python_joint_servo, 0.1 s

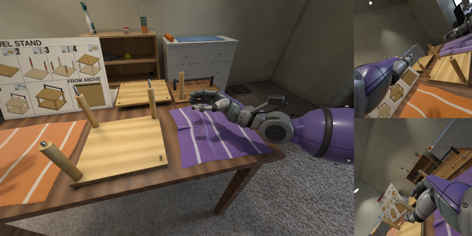R joints 117 78 -98 122 -91 -16 -102, 545 -142 134, 18 98 0, 98 -18 0, 47, tips 15 16 125, 21 77 126, 4 78 126, -12 78 122. L joints 5 79 65 106 119 -70 -29, 466 379 204, 29 -24 -93, -71 59 -38, 29, tips 56 -104 74, 27 -143 97, 5 -153 102, -17 -145 98. Torso joints 210. Base. Head -12 40. Camera 227 -18 349, 75 -16 -64, -21 -98 0
right.servo_j([2.035, 1.368, -1.707, 2.134, -1.584, -0.275, -1.784])
right.gripper.move(0.047)
right.move_thumb(0.015, 0.016, 0.125)
right.move_index(0.021, 0.077, 0.126)
right.move_middle(0.004, 0.078, 0.126)
right.move_ring(-0.012, 0.078, 0.122)
left.servo_j([0.086, 1.382, 1.140, 1.858, 2.071, -1.215, -0.501])
left.gripper.move(0.029)
left.move_thumb(0.056, -0.104, 0.074)
left.move_index(0.027, -0.143, 0.097)
left.move_middle(0.005, -0.153, 0.102)
left.move_ring(-0.017, -0.145, 0.098)
torso.move(0.210)
base.move(0.000, 0.000, 0.000)
head.move(-0.208, 0.697)

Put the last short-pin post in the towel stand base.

right.servo_j([2.017, 1.373, -1.688, 2.079, -1.405, -0.299, -1.940])
left.move_index(0.027, -0.144, 0.096)
head.move(-0.207, 0.697)
